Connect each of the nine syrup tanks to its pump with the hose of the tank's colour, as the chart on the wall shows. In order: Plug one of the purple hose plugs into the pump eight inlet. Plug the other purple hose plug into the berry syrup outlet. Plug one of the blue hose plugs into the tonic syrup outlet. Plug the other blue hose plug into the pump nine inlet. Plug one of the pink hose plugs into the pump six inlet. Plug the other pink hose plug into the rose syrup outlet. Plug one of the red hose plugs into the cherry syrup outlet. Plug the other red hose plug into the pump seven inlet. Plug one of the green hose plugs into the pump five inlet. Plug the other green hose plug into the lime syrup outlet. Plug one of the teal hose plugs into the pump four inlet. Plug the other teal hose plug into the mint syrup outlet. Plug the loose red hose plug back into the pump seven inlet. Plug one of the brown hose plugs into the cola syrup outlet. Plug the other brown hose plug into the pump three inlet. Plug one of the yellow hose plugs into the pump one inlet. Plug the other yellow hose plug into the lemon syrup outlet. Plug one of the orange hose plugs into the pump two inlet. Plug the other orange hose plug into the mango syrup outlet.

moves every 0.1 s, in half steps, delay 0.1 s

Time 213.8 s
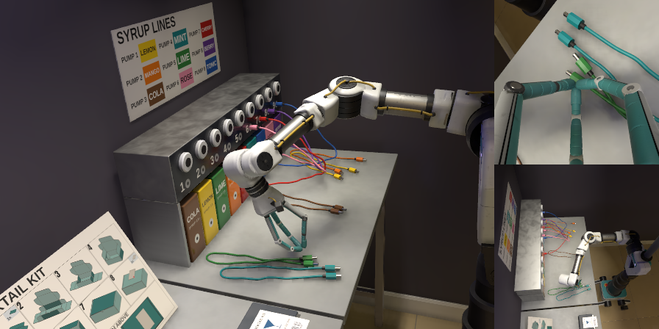C524 R519686527547588496412547509003t500491698i506503698m494503698e562598575

Rt500503501i497498501m503498501
Rt500504500i496498500m504498500
Rt500497500i505503500m495503500
Rt500490500i510506499m490506499
Rt500487500i512508499m488508499
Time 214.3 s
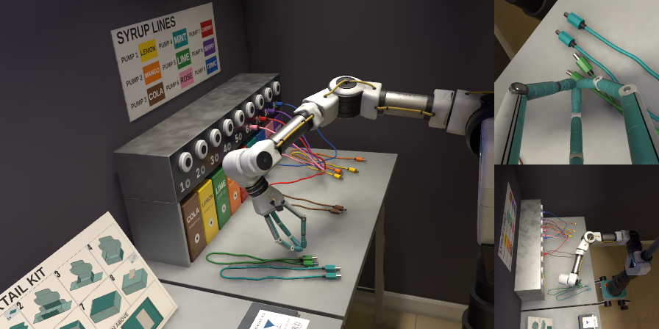C524 R518686527547588496412547509002t500492700i506503700m494503700e562598575

hold
hold
hold
R498496500500500502500
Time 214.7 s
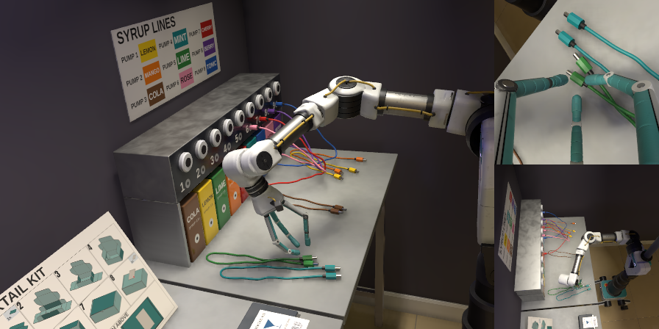C524 R518686527547588496412547509028t500479700i517510699m483510699e562598575

R484484505502500508500
R469472510501500512500
R457462514501500516500
R459462514501500516500
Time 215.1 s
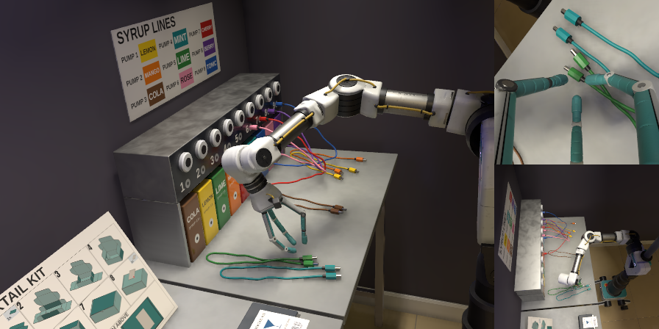C524 R515684528543590496410543509029t500479700i518511699m482511699e562596575

R469472510501500512500
hold
hold
hold
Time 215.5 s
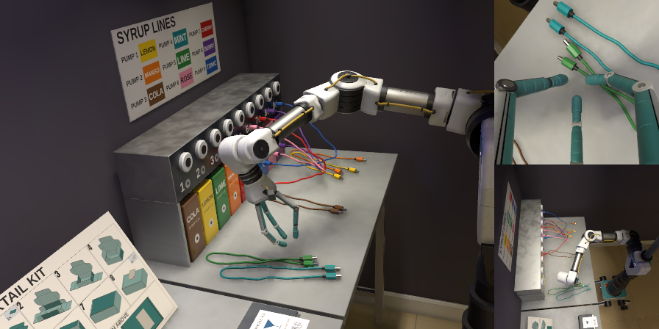C524 R510680530538593496408538509029t500479700i518511699m482511699e563594575

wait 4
R502500498
hold
hold
R520520495500498494500
R538538492499496488500
R555556489499496482500e494538502
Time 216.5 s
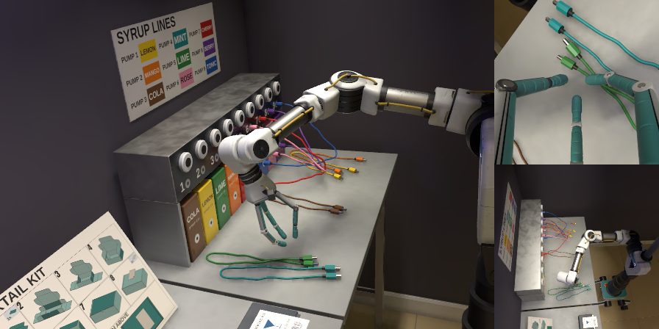C524 R510681530538593496408538509029t500479700i518511699m482511699e563594575

R557560489499496480500e494536498
R545556490499496484500
R527546491
R513534489
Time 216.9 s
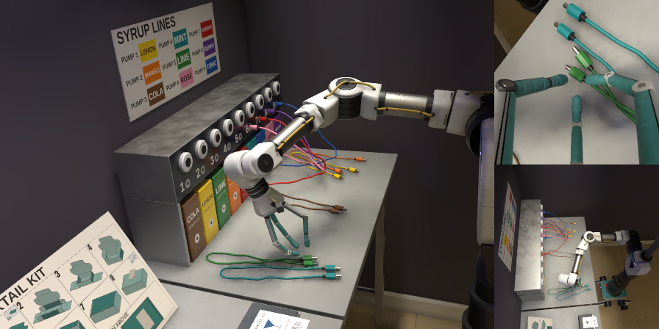C524 R519689529546589497412547507029t500479700i518511699m482511699e562599576

R505522484
R501512480
R499506478502500502500
R503502488501500514500i501500501
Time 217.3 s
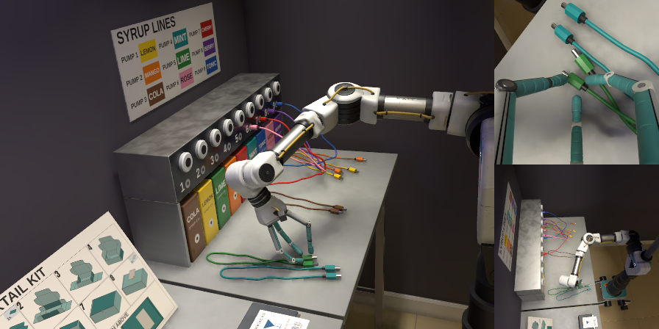C524 R520694527548588497413548506029t500479700i517510699m482511699e561602574

R506500498503500524500i502501501
R508504506503500524500i503502502
R508510504i504503502
R508510500
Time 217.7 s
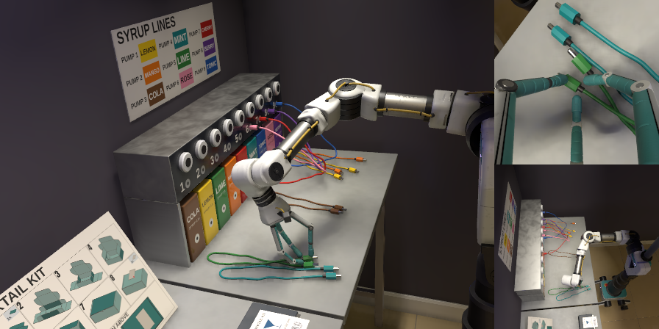C524 R520694527540592498409540506028t500479700i517510699m482511699e563599578

R510510499t500501500i502501500
R514510497500500502500
R516510497500500500500t500501500i498498500m502499500
R514512497499500490500i496497500m504497500
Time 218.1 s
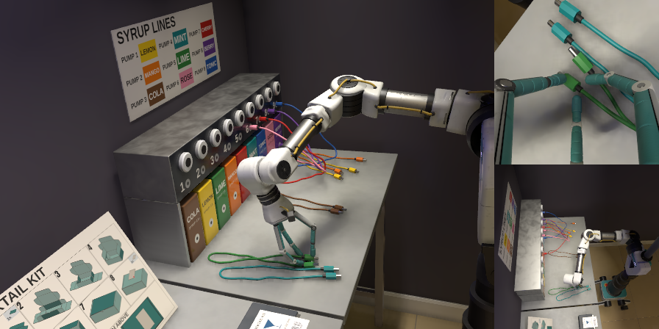C524 R521695527537593498408538506031t500477700i518511700m482511699e564598580

R510512499499500478500
R506512498499500478500i496498500m504498500e482528467
Ri496499500m504498500
Ri497500501m504498500
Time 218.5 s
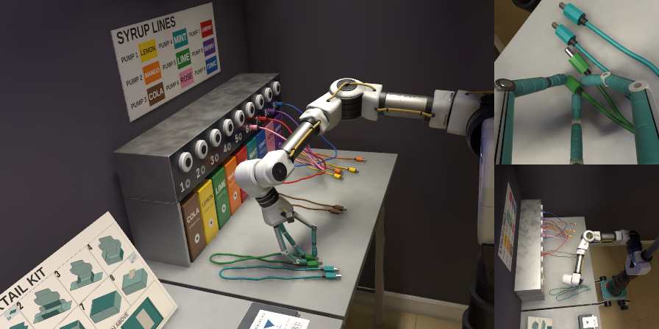C524 R522695527544590497410544506023t500477699i514506699m486508699e563601578

Ri501503501m504498500
R506500498t500507498i494499499m506497498
R506490498t500513496i486495495m514492494
R506478498t500518494i479491492m520489491
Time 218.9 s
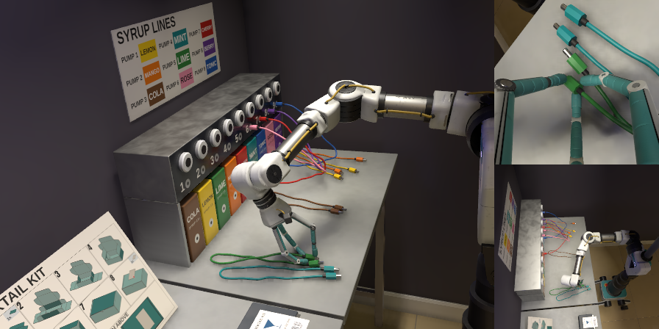C524 R523695527546589496411546506021t500477700i513505698m489506699e562601577

R504464498
R502450496
R500444496
R500456496
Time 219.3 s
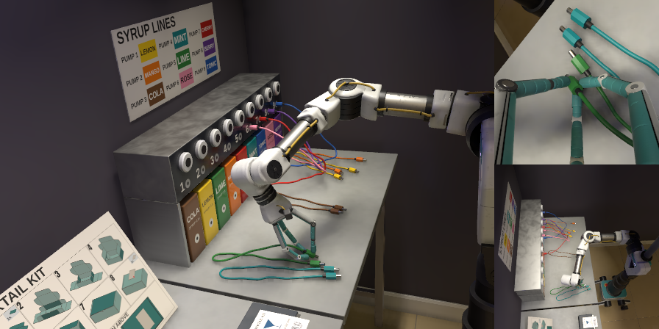C524 R523691527547588497412547506013t500483697i510505698m491506699e563599578

hold
hold
hold
hold
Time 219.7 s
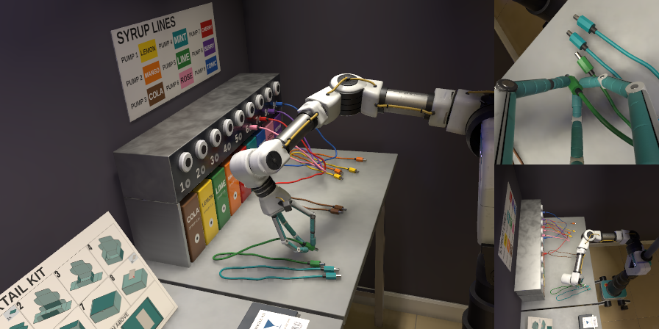C524 R523686527547588497412547506013t500483697i510505698m491506699e563597578

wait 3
R502498498
hold
hold
R491490514490482501500
R478482531480462503500t500520493i474486487m527484486e500508504
R467474554470444502500t500523492i470484485m530482484
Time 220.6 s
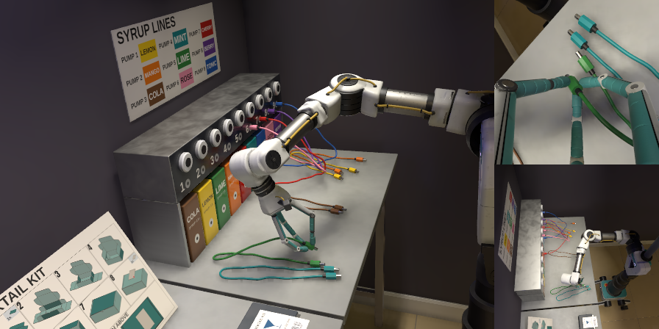C524 R523686527547588497412547505013t500483697i510505698m491506699e563597578

R460468572468434504500
R459464590469426512500i470483485m530481484
R458460606475420525500t500522492
R463456624484412539500e553470585
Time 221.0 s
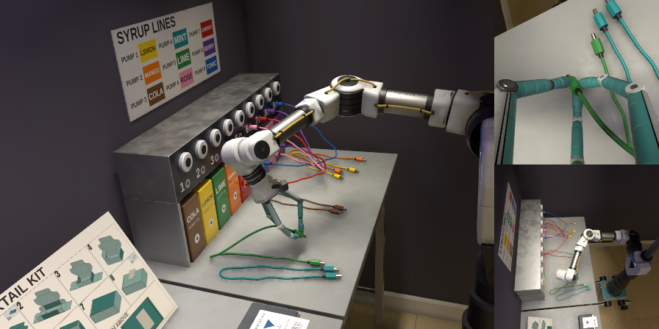C524 R516681539544590498416541464012t500484697i509505698m492506698e564598581

R470456641493406552500e578456610
R478458651505398560500
R489464658515394563500
R499470660527390564500
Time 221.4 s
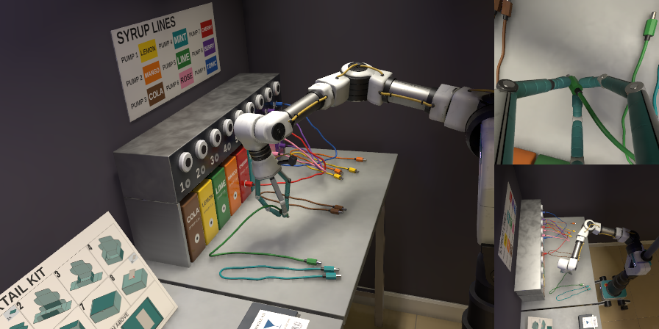C524 R509676562517598510437518425012t500484697i509504698m492506698e574593596

R509474663537390562500
R517478661549392559500e681514632
R523480660559396557500e692534619
R525478658569400554500e697548601
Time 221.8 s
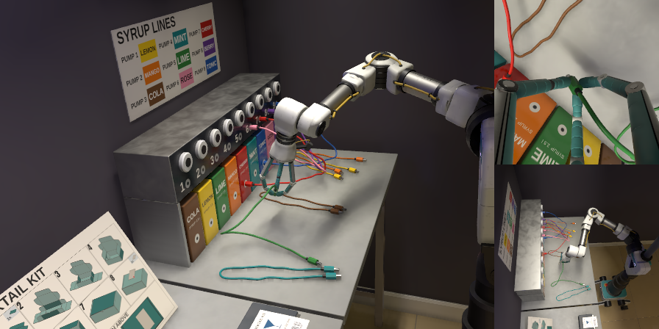C524 R506672589474593526481521404012t500484697i509504698m492506698e598592618

R522470649575406548500
R505440628584414545500
R484412603588424539500i469485485m529481484
R464390572587434529500
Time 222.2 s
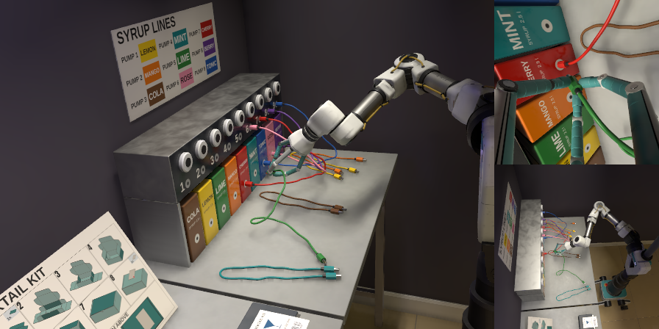C524 R505665614436569535516556419012t500484697i509504698m492506698e626599633

R449384549585442517500
R446392531576450502500
R451406519569458490500
R463428512553470485500e492476496
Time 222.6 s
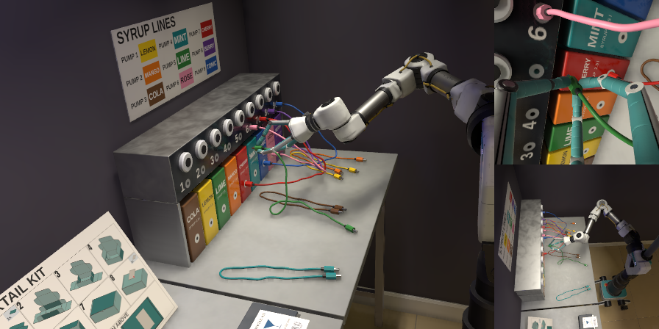C524 R497647622420546537530586458012t500484697i509505698m492506698e635600635

R476448507539480486500
R486468503523488491500
hold
hold
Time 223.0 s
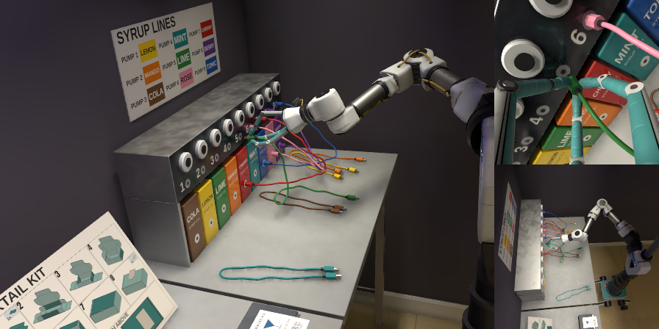C524 R493640624418544537539590480011t500484697i509505698m492506698e634596634

hold
hold
hold
hold
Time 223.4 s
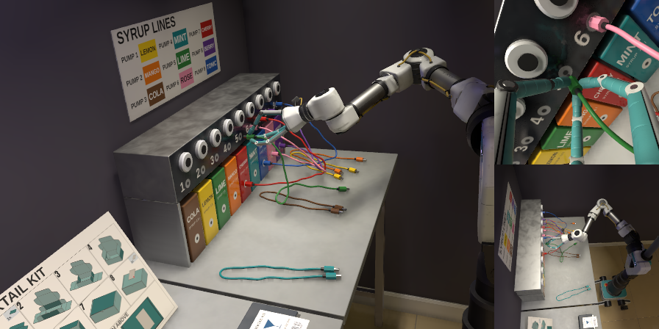C524 R492639624418544537540590482011t500484697i509505698m492506698e634596634

hold
hold
hold
hold
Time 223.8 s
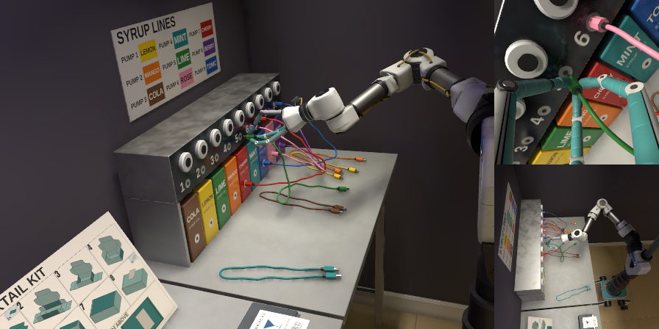C524 R493639624418544537540590482011t500484697i509505698m492506698e634596634

hold
Ri471484485m529480484
R502498496500500498500
R498498498
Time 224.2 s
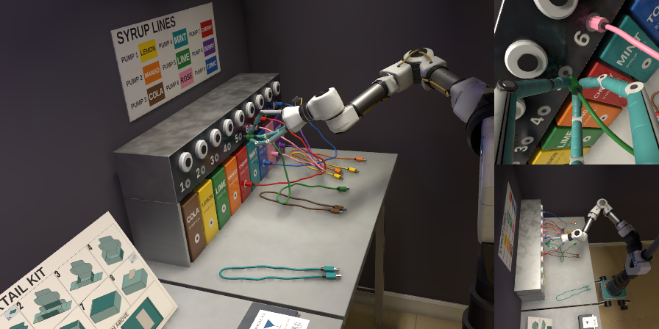C524 R493639624418544537540590482011t500484697i509505698m491506698e634596634

R492498500
R488496501
R486496503
R488496503
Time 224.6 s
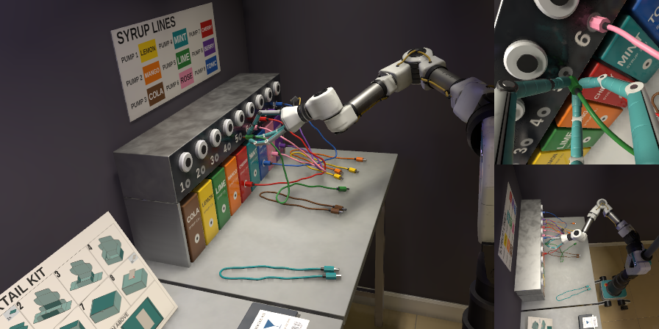C524 R491639624418544537540590482011t500484697i509505698m491506698e633595634

R490496501
R490498501
R490498501
R488498503
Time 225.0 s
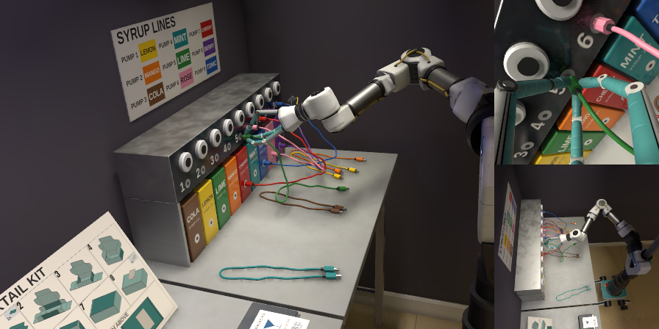C524 R489639625418544537540590481011t500484697i509505698m491506698e632595633

R488498503
R488500503
hold
hold
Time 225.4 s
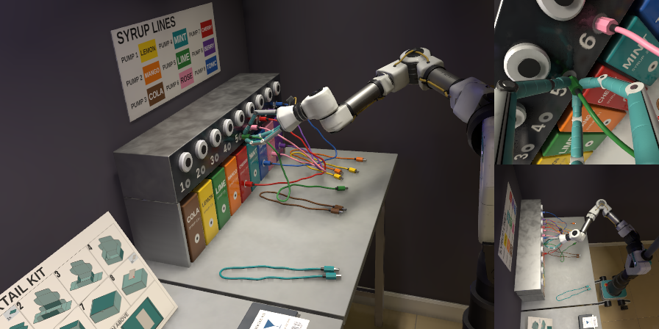C524 R488639625418544537540590482011t500484697i509505698m492506698e630595633

hold
hold
hold
hold
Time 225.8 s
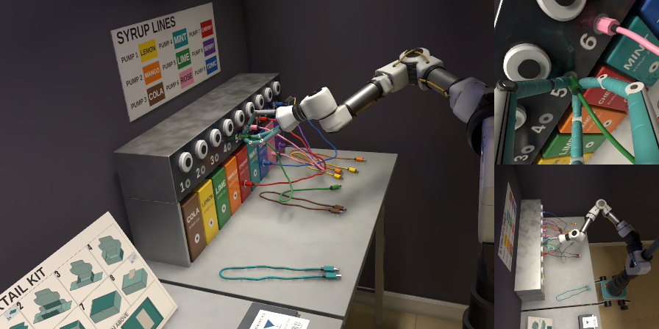C524 R488639626418544537540590482011t500484697i509505698m492506698e630595633

hold
hold
hold
hold
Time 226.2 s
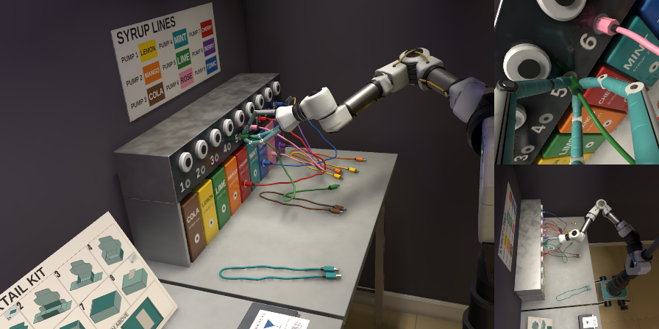C524 R488639626418544537540590482011t500484697i509505698m492506698e630595633

hold
hold
R492500504t500530487i462478477m538476476
R486500505t500532486i460476475m540474474
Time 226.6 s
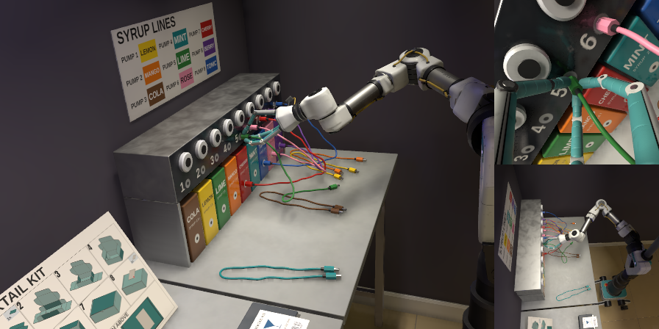C524 R488639626418544537540590482011t500484697i509505698m492506698e630595633

R482500507m541474474
R479502509t500530487m540472473
R477502511t500529488i459474474
R477502511
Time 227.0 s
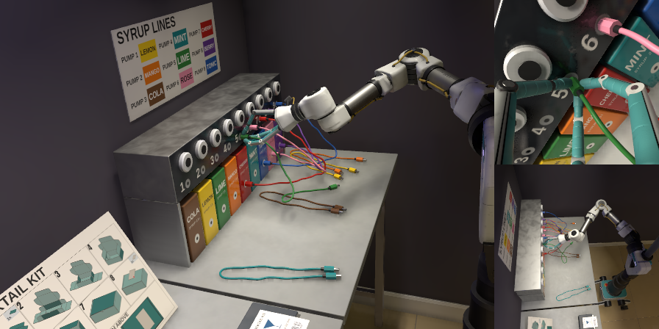C524 R487639626418544537540590482011t500487695i509507697m493508698e629595633

R477502511t500529488i460475475m540473474
R486502505
R492502504
R500502498
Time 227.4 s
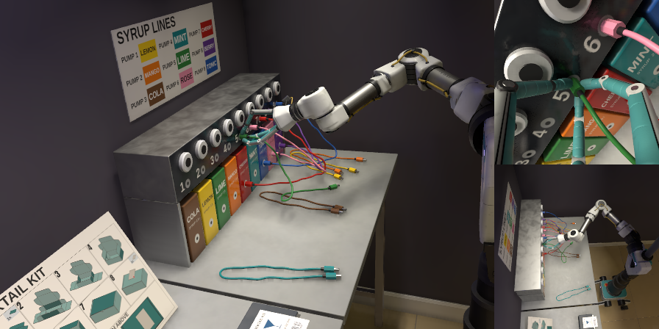C524 R485639627418544537540590482010t500488695i508507697m493509698e628595633

R504502496
R508500494
hold
hold
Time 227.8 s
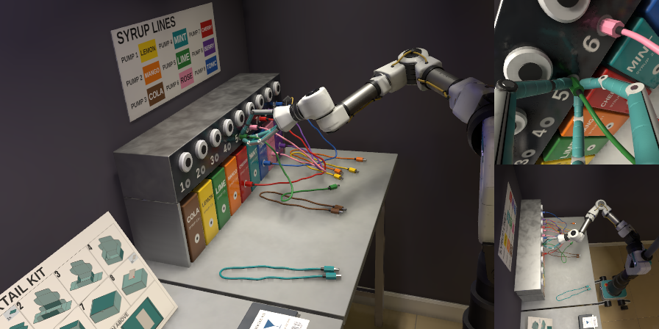C524 R486639627418544537540590482010t500486696i508506698m493508698e629595633

R506498494
hold
hold
R502498496
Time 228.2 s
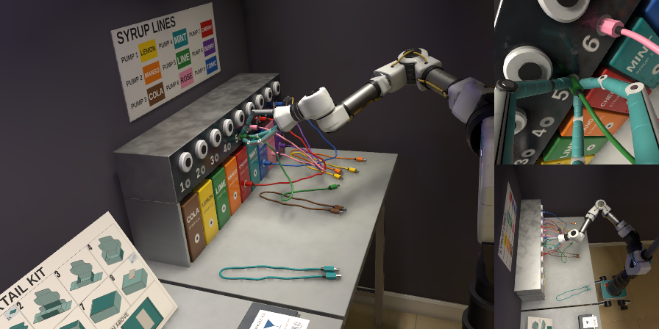C524 R486639626418544537540590482010t500486696i508506698m493507698e629595633

R500498498t500523491i469482483m531480482
Rt500508498i489494496m511493496
R500498498t500499500i501500500m499500500
Rt500499500i501500500m499500500
Rt500499500i501501500m499501500
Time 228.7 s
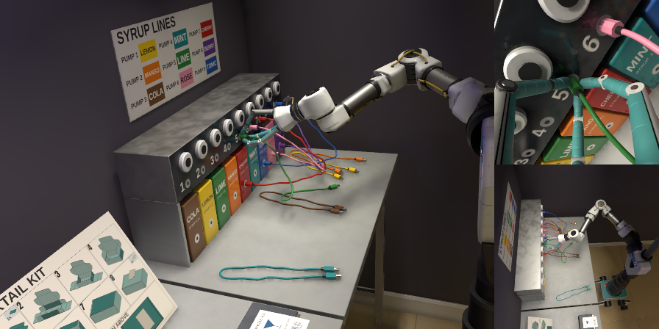C524 R486639626418544537540590482014t500484696i510507698m491508699e629595633

Rt500499500i501501500m499501500
Rt500494501i506503500m494503500
Rt500490502i509504500m490504500
Rt500490503i508504501
Rt500491503m494501501
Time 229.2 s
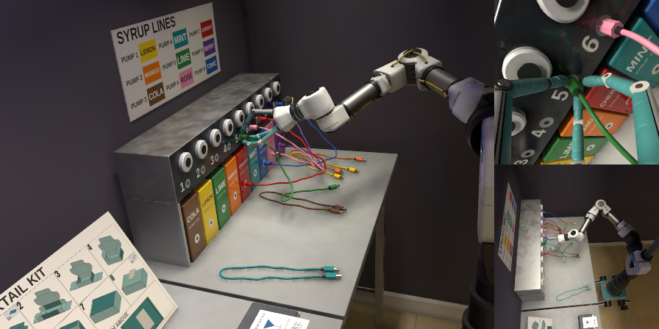C524 R486639627419545537541590481023t500480697i514509698m487511699e629595633

R502494496500500500500t500490503i502501501
R515484491t500489503
R533474482t500489503
R556462471498500500500t500490502
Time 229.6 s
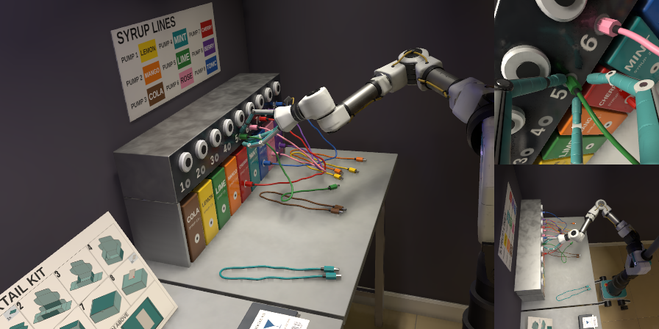C524 R487639626419545537541589481036t500475699i520512699m479513700e629595633

R576456462492504502500e562488507
R595444451470520498500t500501500e560472503
R609440446446538493500t500505499i498499500m503498500e550458497
R624436439427556484500t500511499e539440490
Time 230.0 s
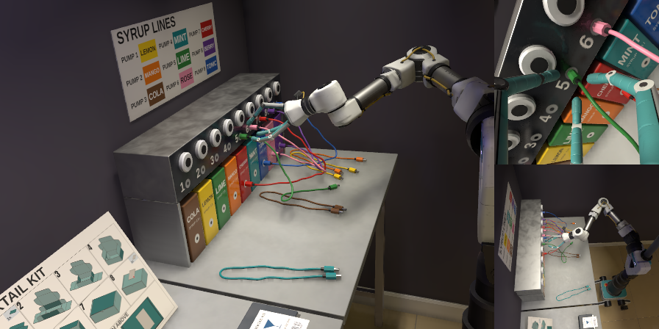C524 R497634622419546537540589476042t500466701i520512700m479513700e637593634

R638442433415570475500t500507499e527428483
R652460434412584469500t500506500i499499500e519426481
R659484443412598465500t500504499i495497499m505497499e511434481
R658520469418610461500t500512497i484491495m515491495e505454484
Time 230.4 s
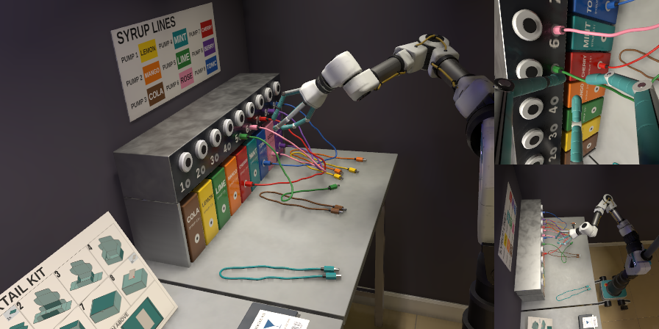C524 R517626614436568537531566432032t500476700i518511699m482511700e642584632

R648552498426620458500t500503499i497498499m502498499e501474490
R633580529438626455500t500498501i506503501m494503501e492492496
R615598550449630451500t500495502i510506503e480508501
R593610559463632450500e458510500
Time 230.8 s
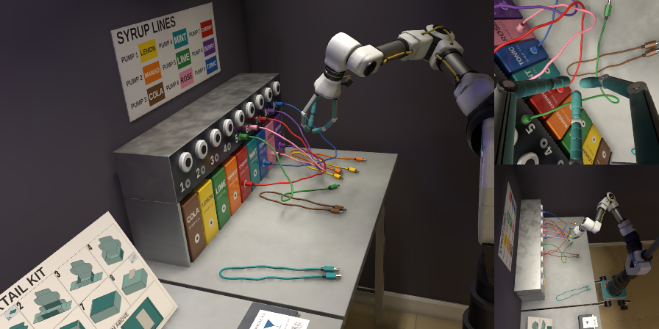C524 R543634612474592530490529405020t500481699i513507698m487507698e643578630

R569616562477632449500e434512496
R543610554491626449500e408510489
R522598543502620454500e397514484
R508574529512608469500e417512485
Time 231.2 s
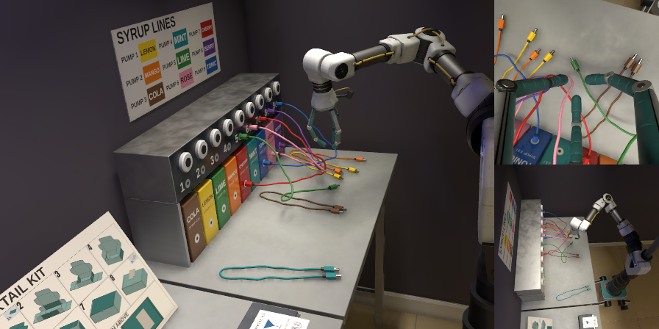C524 R558652621517597517436523427029t500479700i518510699m482510699e635579630

R503552516521592485500e451506489
R504526508520564497500e478502495
R504512502e494504500
hold
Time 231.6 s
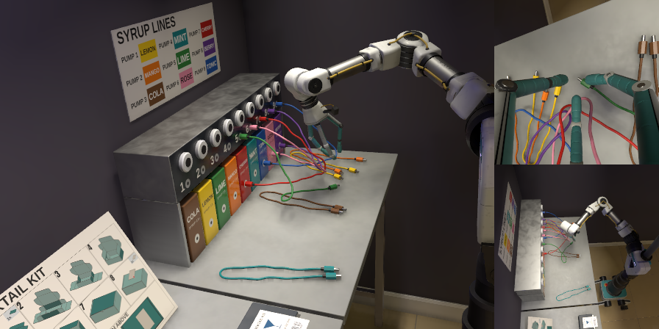C524 R560662625536593509412537470029t500479700i518510699m482510699e624580628

hold
hold
R500496496500500500500
hold
hold
